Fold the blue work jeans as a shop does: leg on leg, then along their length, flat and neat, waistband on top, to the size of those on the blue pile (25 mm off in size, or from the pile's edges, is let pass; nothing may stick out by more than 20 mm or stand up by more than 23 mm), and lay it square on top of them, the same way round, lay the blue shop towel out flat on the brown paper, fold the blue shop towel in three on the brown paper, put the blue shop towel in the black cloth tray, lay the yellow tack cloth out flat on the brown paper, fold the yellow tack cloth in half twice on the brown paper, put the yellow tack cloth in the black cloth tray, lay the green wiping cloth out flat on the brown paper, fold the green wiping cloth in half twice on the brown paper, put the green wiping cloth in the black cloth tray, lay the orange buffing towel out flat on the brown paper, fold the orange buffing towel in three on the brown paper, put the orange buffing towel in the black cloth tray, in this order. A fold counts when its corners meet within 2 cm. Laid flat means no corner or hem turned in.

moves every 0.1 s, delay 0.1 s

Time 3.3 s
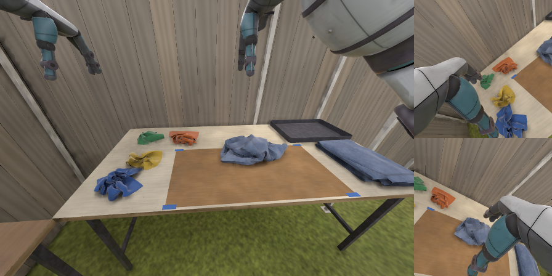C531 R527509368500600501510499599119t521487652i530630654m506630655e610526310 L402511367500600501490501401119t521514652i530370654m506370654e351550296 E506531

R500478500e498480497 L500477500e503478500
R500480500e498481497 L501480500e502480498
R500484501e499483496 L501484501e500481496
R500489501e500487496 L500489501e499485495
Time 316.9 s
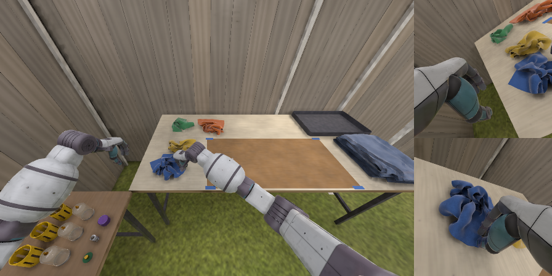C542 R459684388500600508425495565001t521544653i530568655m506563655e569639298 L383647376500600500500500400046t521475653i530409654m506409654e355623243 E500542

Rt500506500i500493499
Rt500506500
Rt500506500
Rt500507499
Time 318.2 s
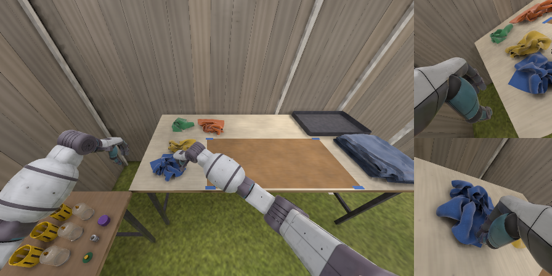C542 R459684388500600508425495565000t520552653i531560654m506560654e569639298 L383647376500600500500500400046t521475653i530409654m506409654e355623243 E500542

hold
hold
R500499500
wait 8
R501495500
R503490499
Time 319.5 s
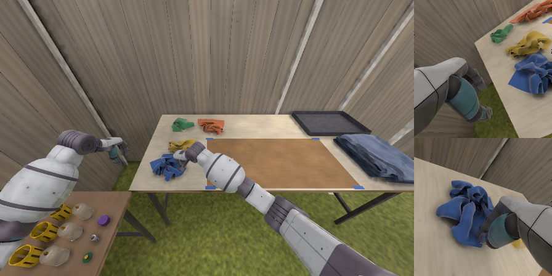C542 R459684388500600508425495565000t520552653i531560654m506560654e569639298 L383647376500600500500500400046t521475653i530409654m506409654e355623243 E500542

R503488499
R503489499
R502489499
R502489499
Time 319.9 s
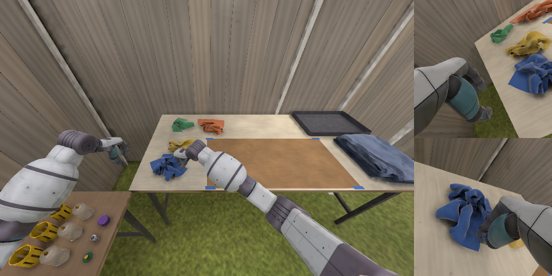C542 R460679388500600508425495565000t520552653i531560654m506560654e571639299 L383647376500600500500500400046t521475653i530409654m506409654e355623243 E500542

R502493499
Rt501499500i499504500m500505500
hold
hold
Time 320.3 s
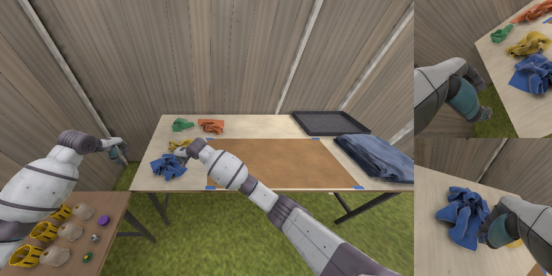C542 R461676387500600508425495565000t520552653i531561655m506560654e572638299 L383647376500600500500500400046t521475653i530409654m506409654e355623243 E500542

Rt503514495i499491496m500497498
Rt504523491i499484494m501493497
Rt504524490i499484493m501492496
Rt504520492i499486494m500494497
Rt503515494i500489495m500496498
Rt504516494i500488495
hold
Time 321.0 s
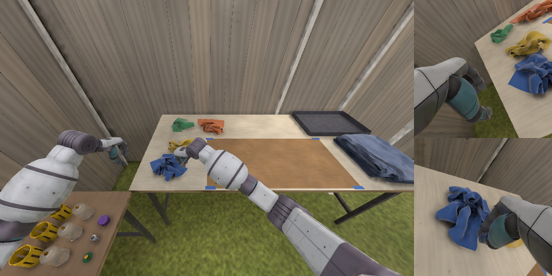C542 R461676387500600508425495565000t520554652i530564654m506563654e572638299 L383647376500600500500500400046t521475653i530409654m506409654e355623243 E500542

Rt504517493m500495498
hold
Rt504517494
Rt503516494i499488495m501496498
Rt503515495i499489496
Rt503512496i499491497m501497499
hold
Rt503508497i500494497m500498499
Rt502506498i500495498m500499499
Rt502507498i500494498
Rt503513495i499490496m500497498
Rt503512496i499491497
Rt503510497i499492497m500497499
Rt503512496i500491497m501497499
Rt503509497i500493497m501498499
Rt502507498i500494498
Rt502508497m500498499
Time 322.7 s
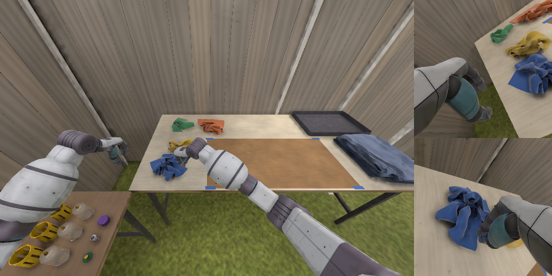C542 R461676387500600508425495565000t520554653i530564655m506563654e572638299 L383647376500600500500500400046t521475653i530409654m506409654e355623243 E500542

Rt502510497i499492497m500497499
Rt502509497i499493497m500498499
Rt502508497i499494497
Rt502507498
Rt503510496i499492497m500497498
Rt503513495i499490496m500496498
Rt503514495
Rt503516494i499488495m500496498
hold
Rt503514495i499489496m501496498
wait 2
Rt503512495i500490496m500497498
Rt503512496i500491496
Ri500490496
Rt504517494i499488495m501495498
Rt504516494
Rt503513495i499490496m500496498
Rt503511496i500491496m500497498
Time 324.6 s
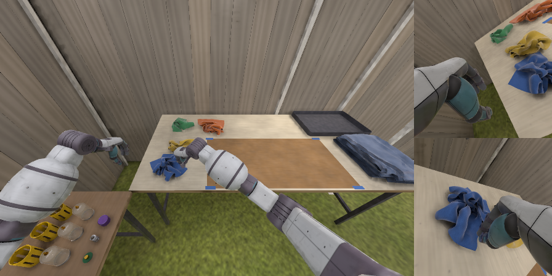C542 R461676387500600508425495565000t519554652i530564655m506563654e572638299 L383647376500600500500500400046t521475653i530409654m506409654e355623243 E500542

hold
Rt503512496
R498501501500499501500t503505498i499497499m500502500
R496502502499498501500t502486501i500513501m500515501
R495503502498497501500t502475501i501525500m500522502
R494503502498496501500i500526500m500525501
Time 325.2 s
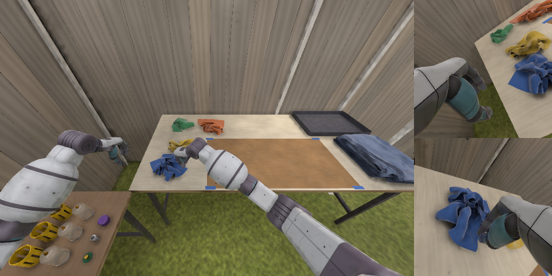C542 R460677388499600507424495564000t520553652i530566655m506567654e571638300 L383647376500600500500500400046t521475653i530409654m506409654e355623243 E500542

R494504501498496501500t500479500m500517500
R494503501498496501500
R496504501499496501500
R496504501499497500500
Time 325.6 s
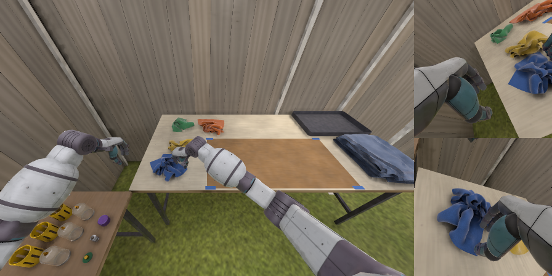C542 R458678388497600504420495560046t521526653i530592655m506592655e569636302 L383647376500600500500500400046t521475653i530409654m506409654e355623243 E500542

R497505501
R499505501
R501506501
R500506501
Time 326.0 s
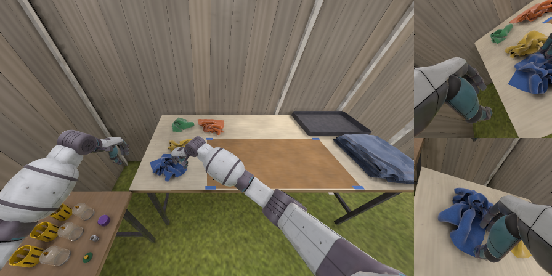C542 R456680388497600503418496558049t521524653i530592655m506593655e568636303 L383647376500600500500500400046t521475653i530409654m506409654e355623243 E500542

R500505500
R500506500e502499500
R501506500
R500505500
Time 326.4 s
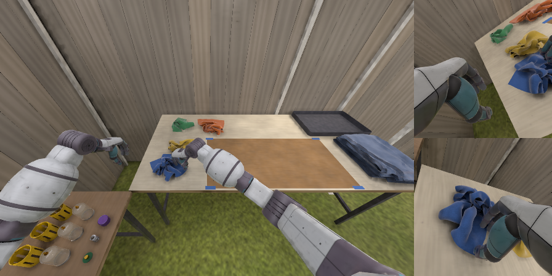C542 R456683389497600503418496558049t521524653i530592655m506593655e568636302 L383647376500600500500500400046t521475653i530409654m506409654e355623243 E500542

R500504500
hold
hold
Rt500501500i500499500m500499500
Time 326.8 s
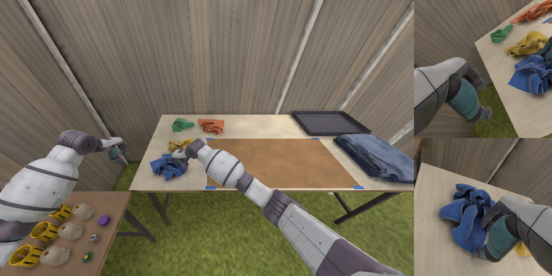C542 R457684389497600503418496558049t521523653i530592655m506593655e568636303 L383647376500600500500500400046t521475653i530409654m506409654e355623243 E500542

Rt500505500i500495500m500495500
R500501500500500501500
Ri500495500m500495500
Rt500504500i500495500m500495500
Ri500495500m500495500
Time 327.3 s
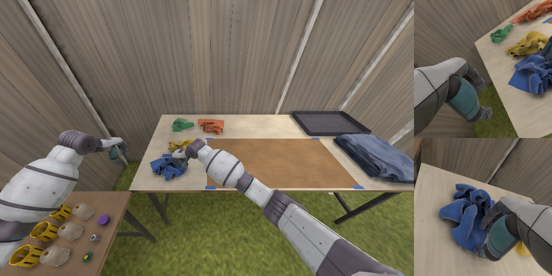C542 R457684389497600503418496558041t521527653i530587655m506588654e568636302 L383647376500600500500500400046t521475653i530409654m506409654e355623243 E500542

Rt500503500i500495500m500495500
Rt500504500i500495500m500495500
Rt500504500i500495500m500495500
Rt500504500i500495500m500495500
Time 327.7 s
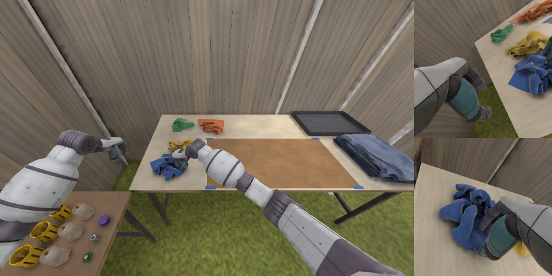C542 R457684389497600503418496558032t521529653i530581655m506582655e568636302 L383647376500600500500500400046t521475653i530409654m506409654e355623243 E500542

Rt500504500i500494500m500495500
Rt500505500i500494500m500495500
Rt500505500i500494500m500495500
Rt500505500i500494500m500495500
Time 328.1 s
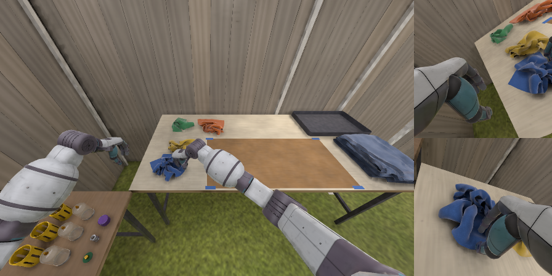C542 R456684389497600503418496558021t521534653i530575655m506575655e568636302 L383647376500600500500500400046t521475653i530409654m506409654e355623243 E500542

Rt500505500i500494500m500495500
Rt500505500i500494500m500495500
Rt500505500i500494500m500495500
Rt500505500i500493499m500494500
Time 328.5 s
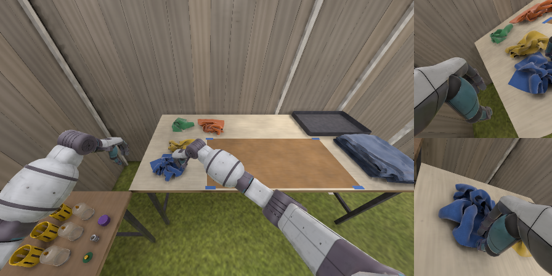C542 R456684389497600503418496558009t521539653i530568655m506569655e568636302 L383647376500600500500500400046t521475653i530409654m506409654e355623243 E500542

Rt501505500m500494500
Rt501506500m500494500
Rt501506500
Rt501504499m500498499
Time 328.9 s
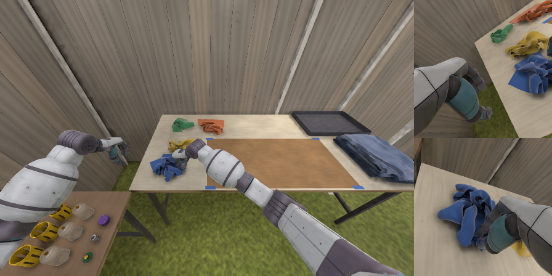C542 R456684389497600503418496558000t521543654i530563655m506563655e568636302 L383647376500600500500500400046t521475653i530409654m506409654e355623243 E500542

Rt502514495i499490496m501495497
R500502500t503524491i499483493m501492495
Rt503529489i498480492m501490495
hold
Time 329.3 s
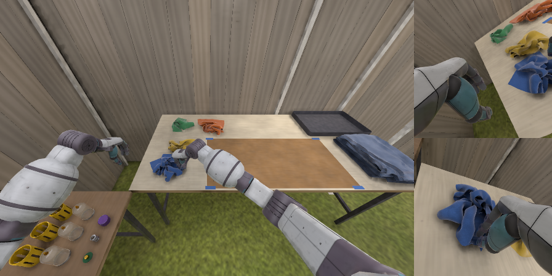C542 R456684389497600503418496558000t521545653i532561654m506561654e568636302 L383647376500600500500500400046t521475653i530409654m506409654e355623243 E500542

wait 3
R500501499
R500500499
hold
R500499500
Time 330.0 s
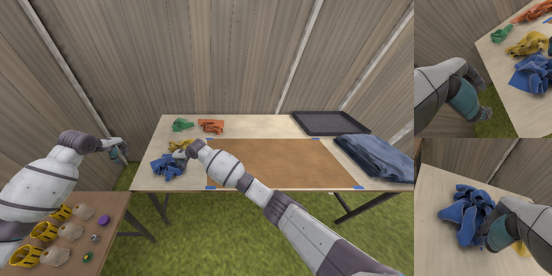C542 R456684389497600503418496558000t520546653i533560654m506560654e568636302 L383647376500600500500500400046t521475653i530409654m506409654e355623243 E500542

R500497500
R500494500i496484493
R502490499
R504486499
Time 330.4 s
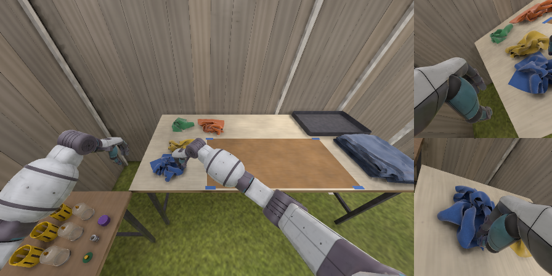C542 R457682388497600503418496558000t518546653i528561654m506560654e569636302 L383647376500600500500500400046t521475653i530409654m506409654e355623243 E500542

R504485498
R504486498
R503492499
hold
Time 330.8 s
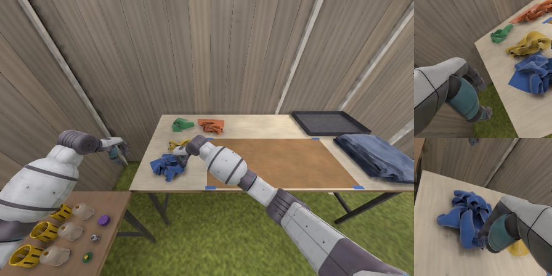C542 R458676388496600503418495558000t517545653i526561654m506560654e571635303 L383647376500600500500500400046t521475653i530409654m506409654e355623243 E500542

hold
hold
hold
hold
R513499497500498500500 L503500500
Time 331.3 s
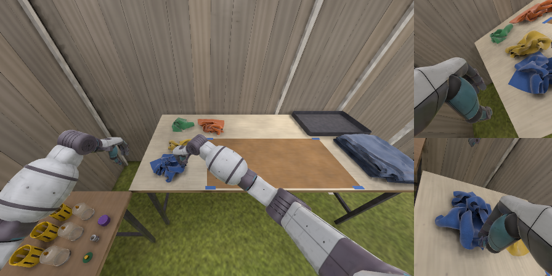C542 R459676388497600503418496558000t517545653i526561654m506560655e571635303 L383647376500600500500500400046t521475653i530409654m506409654e355623243 E500542

R526497494500497500500 L506500500
R532495494500497500500 L508500500
R532495493499497499500 L509500500
R531495493499497499500 L508501500
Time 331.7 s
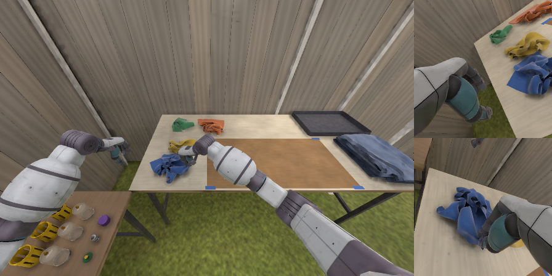C542 R469674385497600503416496554000t517545653i526561654m506560655e579634301 L386647376500600500500500400046t521475653i530409654m506409654e355624244 E500542

R530496494499497500500 L506501500
R530496494499497500500 L506500500
R531496494499497500500 L508500500
R532498495499497500500 L511500500
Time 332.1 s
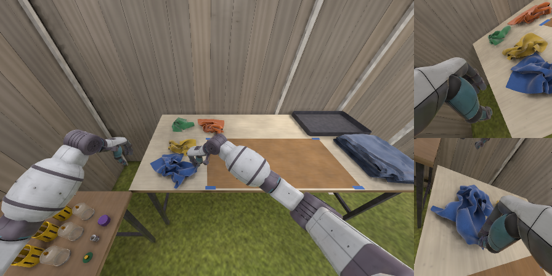C542 R483672382497600502414496551000t517545653i526561654m506560655e592632298 L389647376500600500500500400046t521475653i530409654m506409654e357625245 E500542

R532499497500497500500 L512500500
R532498499500496500500 L513500500
R531498499499496500500 L513501500
R531499499499497500500 L512500500
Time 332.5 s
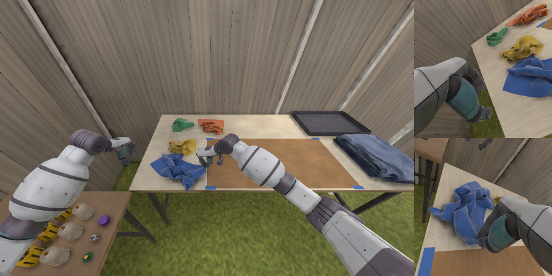C542 R497671381497600503411496546000t517545653i526561654m506560655e603630294 L394647376500600500500500400046t521475653i530409654m506409654e358626246 E500542

R532499498499497499500 L512500500
R532498499500497499500 L513500500
R531498499500497500500 L513501500
R531500498499496500500 L513501500
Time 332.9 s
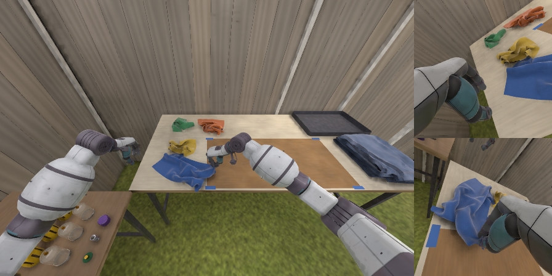C542 R511671380497600502409497542000t517545653i526561654m506560655e612626290 L400647376500600500500500400046t521475653i530409654m506409654e360628248 E500542

R532499498499496500500 L513500500
R531499501500497500500 L513500501
R531499504500497500500 L514500501
R531500506499496500500 L514500500
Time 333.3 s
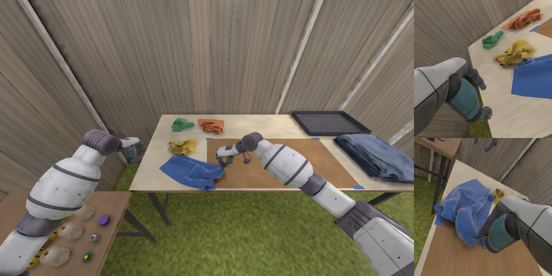C542 R524670380497600502407496537000t517545653i526561654m506560655e621622286 L406647376500600500500500400046t521475653i530409654m506409654e362630250 E500542

R531500508499496500500 L514500500
R531500508500497500500 L514501500
R531500508500497500500 L514500500
R531501507499497499500 L515499500
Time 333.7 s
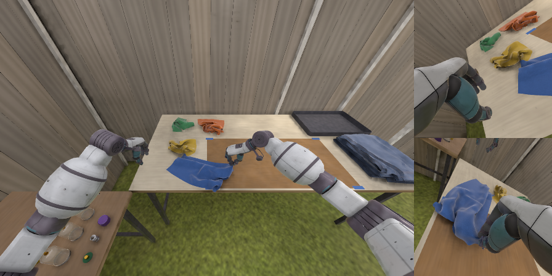C542 R538670383496600502405496532000t517545653i526561654m506560655e626618284 L412647376500600500500500400046t521475653i530409654m506409654e365632252 E500542

R532500508500497499500 L515499500
R531500508500497500500 L514500500
R528501506500497500500e508491500 L513501500
R517501504 L508501500
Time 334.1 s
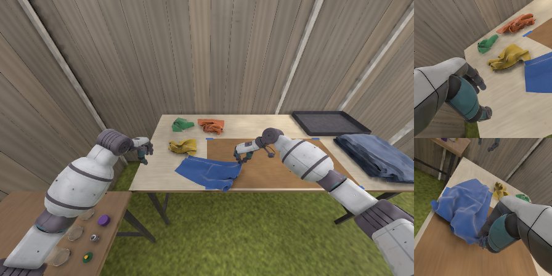C542 R551670386496600501404496528000t517545653i526561654m506560655e630615283 L418647376500600500500500400046t521475653i530409654m506409654e368633254 E500542

R506499502
hold
hold
hold
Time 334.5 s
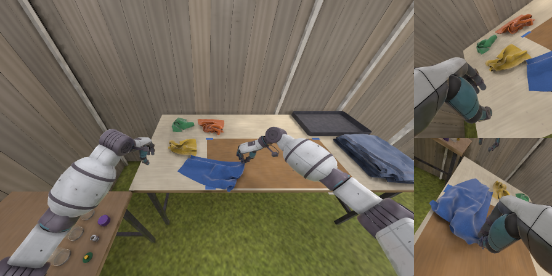C542 R555670387497600502404496527000t517545653i526561654m506560655e631613283 L419647376500600500500500400046t521475653i530409654m506409654e369634255 E500542

hold
R510500508500497500500 L509500506500505501500
R519500516500495500500 L518500511500511500500
R523501520499495500500 L521499515500514500500
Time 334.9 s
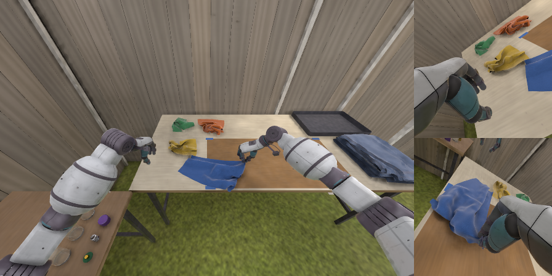C542 R557670390497600502403497524000t517545653i526561654m506560655e631613285 L422647378500600500494500400046t521475653i530409654m506409654e369634257 E500542

R523502519499495500500 L521500515500514500500
R522500519500495500500 L521500514500514500500
R521499518501496499500 L520500513500514499500
R521499517500496499500 L521500513500514499500
